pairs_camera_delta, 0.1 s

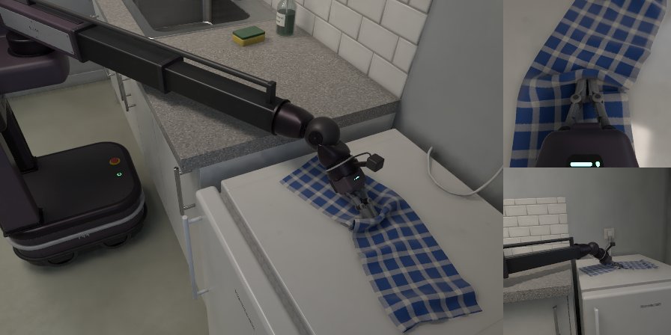R 246 99 814, 51 86 -1, -74 43 -52, 3. Camera 1473, 3 -75 -66

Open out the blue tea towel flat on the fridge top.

position x=+18 y=+4 z=-3 rotation rx=+0.1 ry=+0.0 rz=+0.0 grip=+3
